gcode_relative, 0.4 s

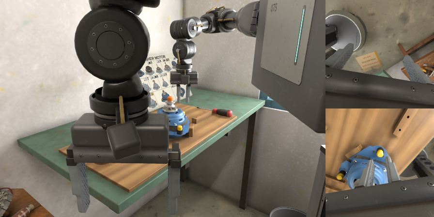R 321 -453 132, 1 0 -100, -100 -10 -1, 25. L 419 271 205, 0 0 -100, 100 1 0, 110. Base. Camera 357 541 430, 5 -95 -32, -100 -5 -1

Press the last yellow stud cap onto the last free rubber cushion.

T1 G91 G1 X0.1 Y0.2 Z49.4 A0.0 B0.0 C0.0 S59.8
